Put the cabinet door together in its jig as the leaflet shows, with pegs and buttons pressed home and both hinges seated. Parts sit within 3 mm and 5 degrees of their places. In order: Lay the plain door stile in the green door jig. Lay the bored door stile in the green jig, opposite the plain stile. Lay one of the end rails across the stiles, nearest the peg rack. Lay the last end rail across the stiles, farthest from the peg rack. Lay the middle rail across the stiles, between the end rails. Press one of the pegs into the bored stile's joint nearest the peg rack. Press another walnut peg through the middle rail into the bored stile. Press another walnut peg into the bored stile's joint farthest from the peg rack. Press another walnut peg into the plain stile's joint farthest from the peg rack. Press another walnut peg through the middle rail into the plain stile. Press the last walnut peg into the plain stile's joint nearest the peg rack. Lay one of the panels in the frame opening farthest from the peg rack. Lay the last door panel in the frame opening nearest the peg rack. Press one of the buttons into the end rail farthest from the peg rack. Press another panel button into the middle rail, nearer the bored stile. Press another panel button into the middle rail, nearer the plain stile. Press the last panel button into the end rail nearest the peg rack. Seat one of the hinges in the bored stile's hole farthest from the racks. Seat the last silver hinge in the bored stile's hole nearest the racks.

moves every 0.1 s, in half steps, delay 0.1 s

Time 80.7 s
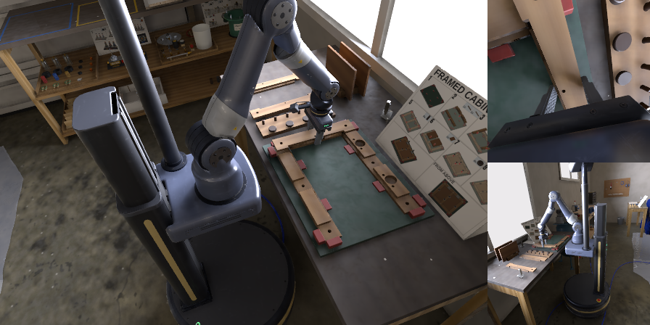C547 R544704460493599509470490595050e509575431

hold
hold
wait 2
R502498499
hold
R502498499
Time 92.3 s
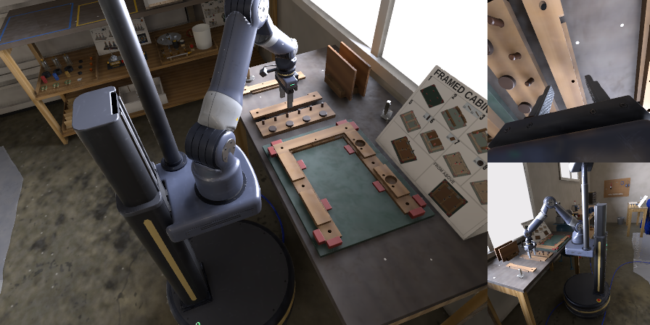C547 R524705514500600500468500595064e496586462

R501518497
R501518497
R499518498
R499516498
R499512498
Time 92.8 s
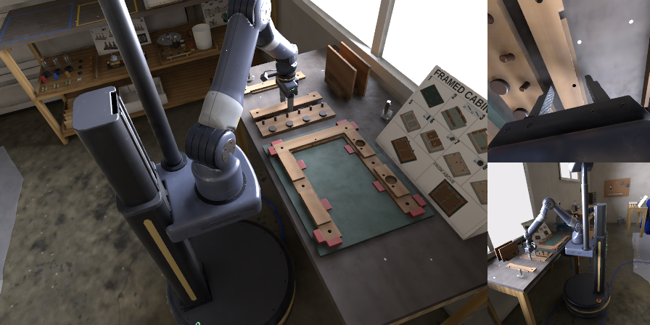C547 R524709513500600500468500595064e497588464

hold
hold
hold
R499498498500500500460
R499498498500500500460
R501498497500500500460
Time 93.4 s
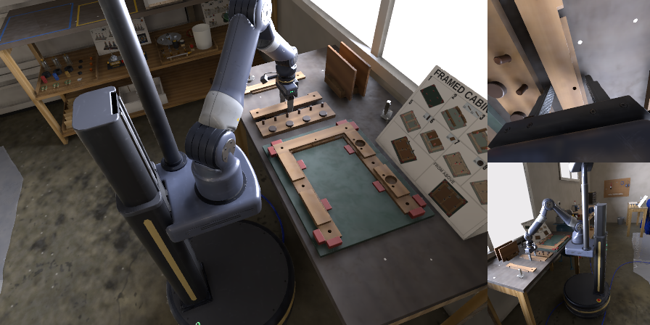C547 R524711513500600500469500595051e497589464

R501500497500500500460
R499500498500500500490
R499500498500500500490
R499500498500500500490
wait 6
R499478498
R499454498
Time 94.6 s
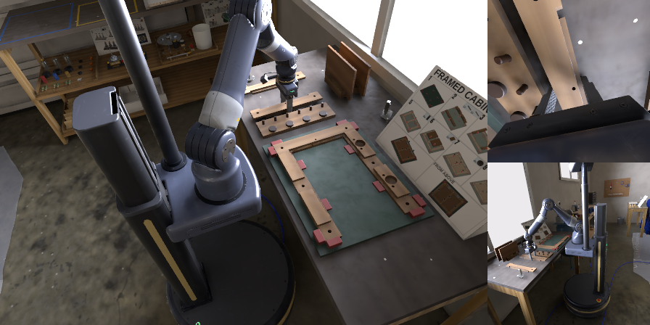C547 R524710513500600500468500595050e497588463

R503428496
R507418487
R514432460
R522454433497500499500
R526478416
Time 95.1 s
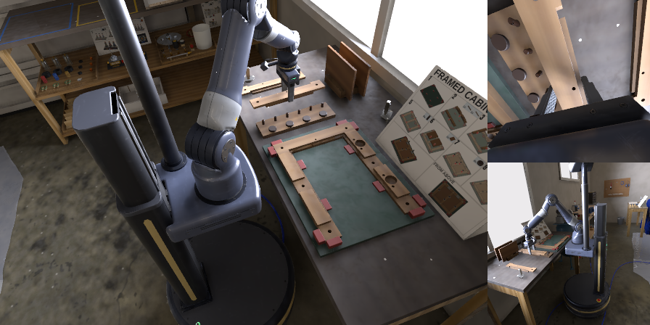C547 R527693508500600500468500595050e494577452

R529496413
R532502406497500499500
R529500405496500500500
R528498411
R531498409
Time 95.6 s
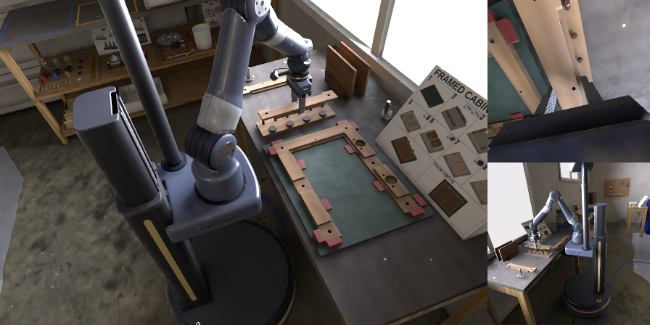C547 R535692484500600497468502595050e496572440

R530496410497502499500
R530496407496502500500
R530496407496500500500
R530498410
R530498407497500499500
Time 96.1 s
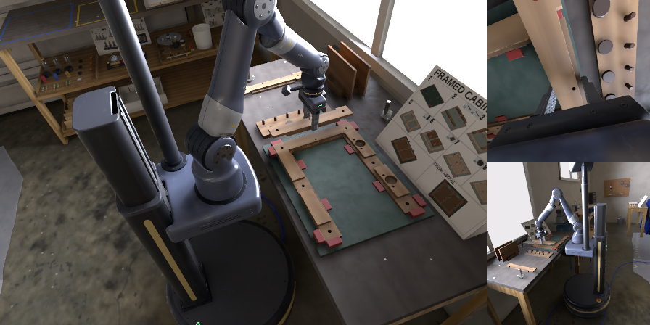C547 R544692457499600495469504595050e499569428

R531500409497500499500
R530500407496500500500
R531498409
R529498408
R528500406497500499500
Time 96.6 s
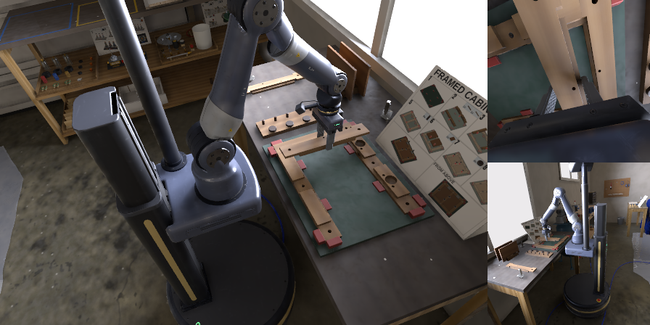C547 R551692435499600494469506595050e502568418

R529500408496500500500
R531500409
R531500409497500499500
R531500409497500499500
R532498413496502500500
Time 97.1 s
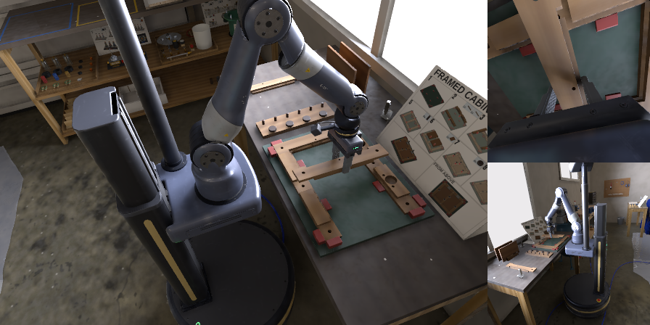C547 R559692410499600492469507595050e506569408

R532498411
R531504412497500499500
R529512413
R528524415497500499500
R528534423
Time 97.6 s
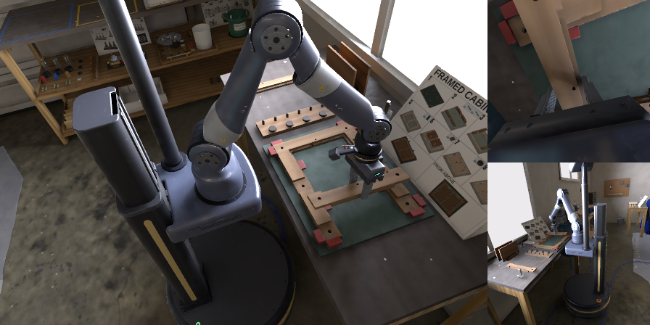C547 R567694386499599490469509595050e513573398

R521532440
R514522460
R507510480
R502502495
hold
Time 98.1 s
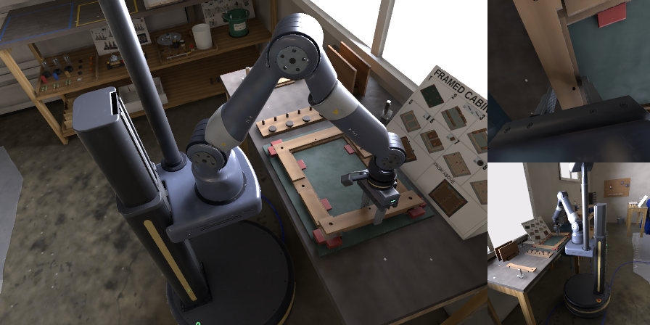C547 R571701374499599489469510595050e519578392

hold
hold
hold
hold
R499498503
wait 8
R497500499
R497502499
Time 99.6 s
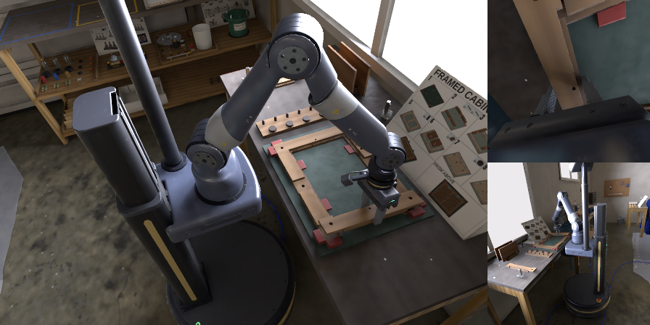C547 R571701374499599489469510595050e519578393

R498506501
R498510501
R498510501
R498510501
R500508500
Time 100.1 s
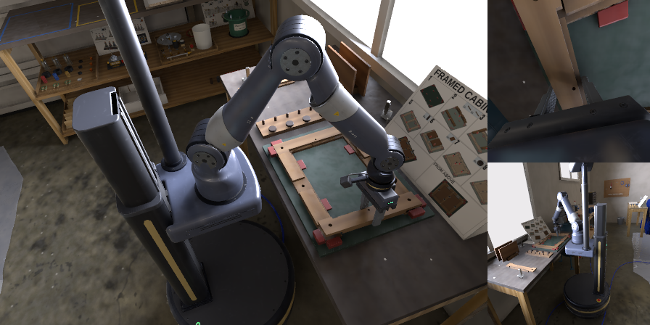C547 R571703375499599489469510595050e520579392

R500508500
R500506500
hold
hold
hold
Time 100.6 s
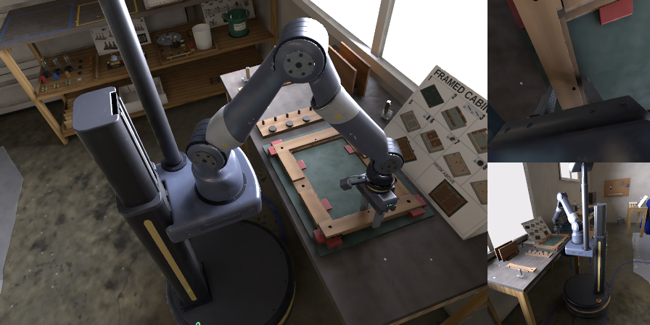C547 R571705375499599489469510595050e521580392

hold
R500498500
R501498502
R501498502
R501498502
hold
R503498501
hold
R500498500
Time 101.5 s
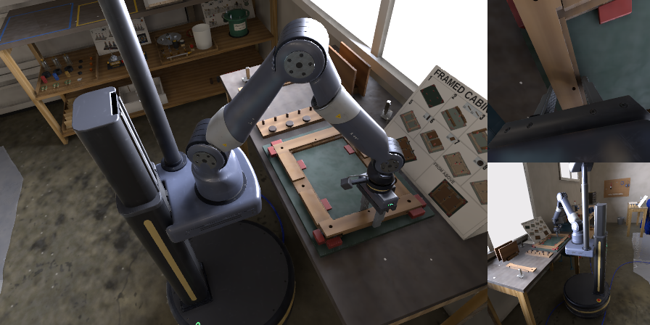C547 R572705375499599489469510595050e522580392

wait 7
R500500500499500498500
R500500500501500497500
R500500500501500497500
R502500499
R502500499501500497500
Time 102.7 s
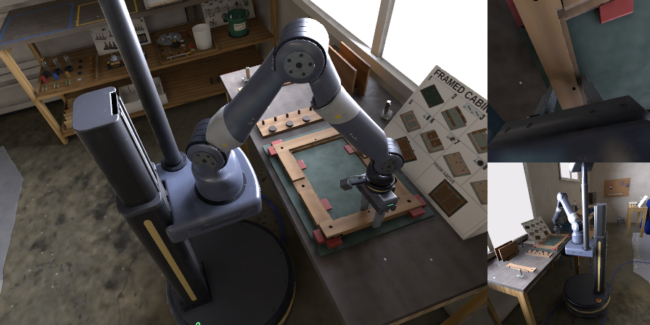C547 R572705375500599489469510595050e521580392

R502502499501500497500
R503500501500500496500
R503500501
R503498501501500497500
hold
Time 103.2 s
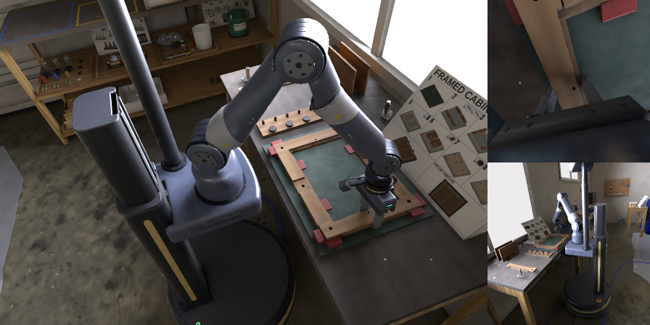C547 R572706375502599489469511595050e521580392

hold
hold
R501498502
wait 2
R500496504
hold
R500498504
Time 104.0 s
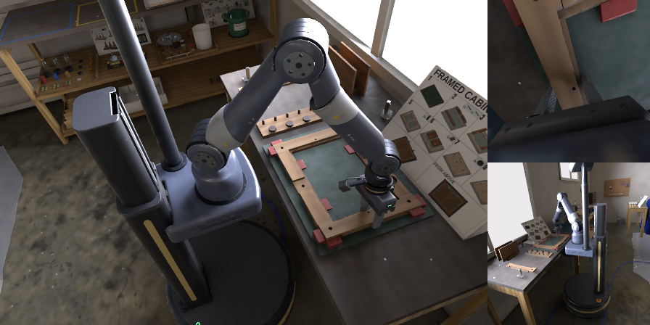C547 R572706375502599489470511595050e521580392

R500498504
R498498505
R498498505
R498498505
R498498501500500500500
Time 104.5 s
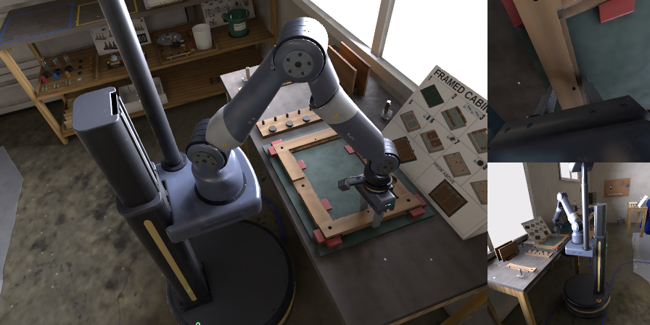C547 R572706375503599489469511595050e521580392

R500498500
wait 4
R501498502502500499500
R501500502504500500500
R501500502506500499500
R501500502507500501500
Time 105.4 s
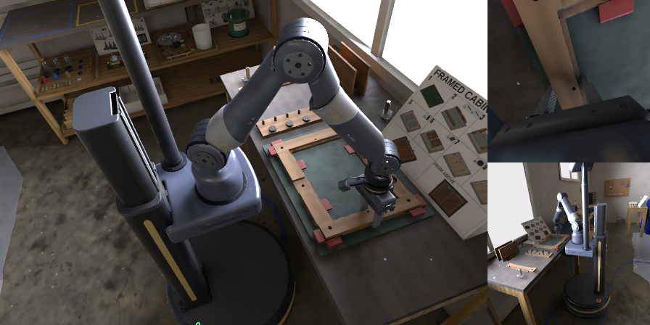C547 R572706375502600492469508595050e521580392

R501498502507500501500
R501498502507500501500
R501498502507500501500
R501500502507500501500
R501500502507500501500
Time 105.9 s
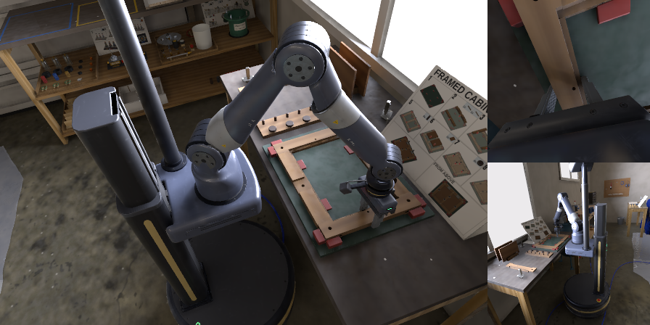C547 R572706376501600499469501595050e521581390

R501502502
R501502502
R501504502
R501504502
R501504502
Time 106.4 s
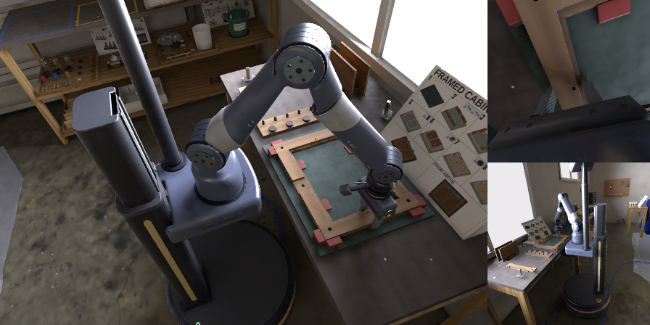C547 R572707376501600500469500595050e522581389

R501506502
R503508501
hold
R500498500500500500500
hold
hold
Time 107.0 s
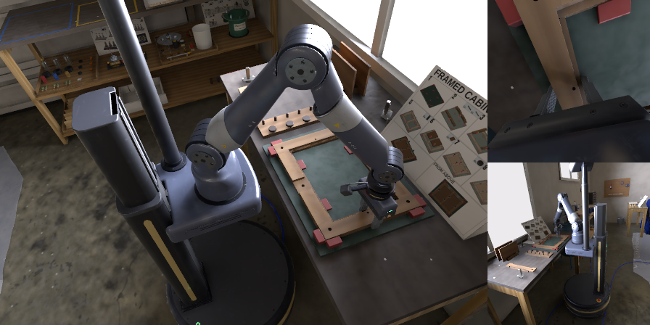C547 R572707376499600500469500595050e522581389

hold
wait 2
R501500502502500499516
hold
hold
R499500498
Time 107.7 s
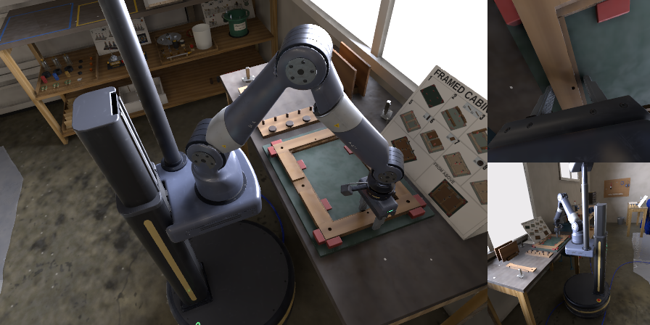C547 R572707376500600501469499595065e522581389

R499500498
hold
hold
R499478498
R497454499
R494430506
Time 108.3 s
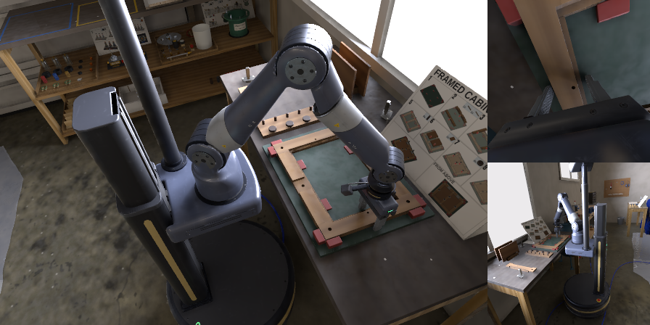C547 R572704376500600501469499595066e520579390

R492418518
R484428541
R473448561500500500500
R469458575
R471460583
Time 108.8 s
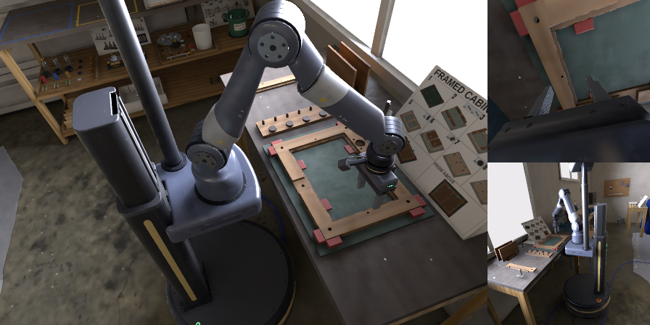C547 R567686388501600500469500595066e506569398

R472464580500502500500
R469466579
R468468582
R471470578
R477476561
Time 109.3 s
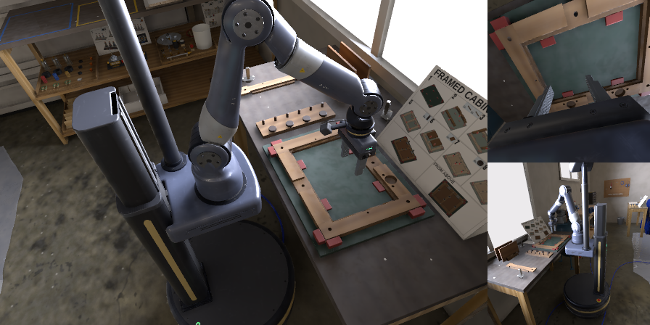C547 R560677408501600500470501595066e494564407

R481484540
R490492519
hold
hold
hold
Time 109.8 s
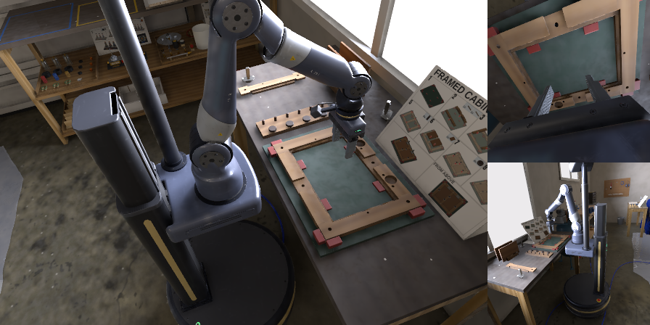C547 R557674416501600500470500595066e491563408

hold
hold
hold
R501500497
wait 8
R492500518
